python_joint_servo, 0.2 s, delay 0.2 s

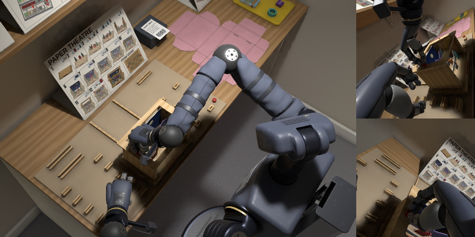R joints 110 2 -102 102 69 -80 104, 481 108 1011, 3 4 -100, 100 1 3, 3, tips 15 38 124, 24 56 126, 6 55 125, -10 40 66, -22 39 60. L joints 122 97 -125 130 119 -33 -38, 418 243 1013, 26 -36 -90, -53 72 -44, 31, tips 15 -23 124, 24 -70 125, 6 -69 125, -10 -40 66, -21 -39 60. Torso joints 663. Base. Camera 83 539 2194, 27 -45 -85, -80 -60 7
right.servo_j([1.923, 0.037, -1.778, 1.780, 1.201, -1.397, 1.814])
right.gripper.move(0.003)
right.move_thumb(0.015, 0.038, 0.124)
right.move_index(0.024, 0.056, 0.126)
right.move_middle(0.006, 0.055, 0.125)
right.move_ring(-0.010, 0.040, 0.066)
right.move_little(-0.022, 0.039, 0.060)
left.servo_j([2.132, 1.690, -2.174, 2.268, 2.077, -0.577, -0.664])
left.gripper.move(0.031)
left.move_thumb(0.015, -0.023, 0.124)
left.move_index(0.024, -0.070, 0.125)
left.move_middle(0.006, -0.069, 0.125)
left.move_ring(-0.010, -0.040, 0.066)
left.move_little(-0.021, -0.039, 0.060)
torso.move(0.663)
base.move(0.000, 0.000, 0.000)

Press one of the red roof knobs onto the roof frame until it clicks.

right.servo_j([1.935, 0.041, -1.760, 1.777, 1.218, -1.408, 1.800])
right.move_middle(0.006, 0.056, 0.125)
right.move_ring(-0.010, 0.040, 0.067)
right.move_little(-0.021, 0.039, 0.060)
left.gripper.move(0.032)
left.move_middle(0.006, -0.070, 0.125)
